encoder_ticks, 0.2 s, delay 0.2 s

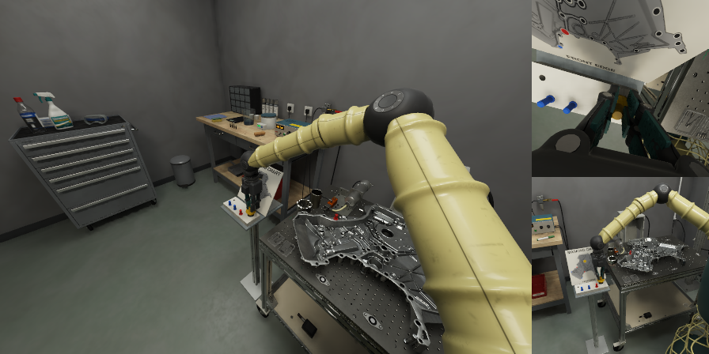R joints 120 3 48 85 129 59 -80, 774 126 68, 0 0 -100, -66 -75 0, 16. Torso joints 505. Base. Camera 140 8 617, 85 8 -52, 9 -100 0
3410,2083,2593,3020,3517,2714,1142,16,505,0,0,2048

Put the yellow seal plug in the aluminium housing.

3472,2138,2603,3068,3537,2749,1123,0,505,0,0,2048
